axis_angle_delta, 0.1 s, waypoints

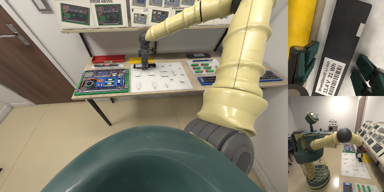R 752 -363 25, 12 -5 -99, -92 37 -13, 70. Base. Head -27 54. Camera 116 -34 541, 53 -27 -81, -45 -89 0

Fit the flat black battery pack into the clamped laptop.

position: 0.0 0.0 0.1; rotation: -0.39 -0.28 -0.88 0.6; gripper: 4.1
base: 0.0 0.0 0.0
head: 0.3 0.0
